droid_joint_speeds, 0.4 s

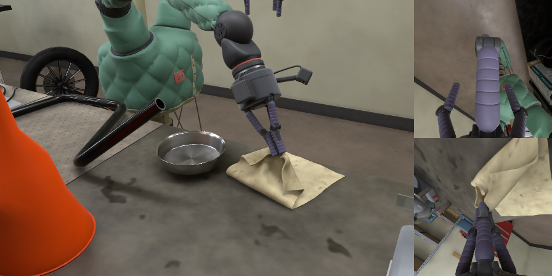R joints 24 61 0 43 -31 32 108, 797 -553 978, 54 -29 -79, -70 37 -61, 4. L joints -30 37 6 79 -19 69 38, 540 -55 1126, 0 0 -100, 0 -100 0, 102. Torso joints 263. Camera 1027 -1122 1323, -50 73 -46, 84 54 -5

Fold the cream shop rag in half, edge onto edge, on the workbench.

[-0.11, 0.07, -0.01, -0.06, 0.04, 0.15, -0.03, 1.00, 0.00, 0.00, 0.00, 0.00, 0.00, 0.00, 0.00, 0.00, 0.000]
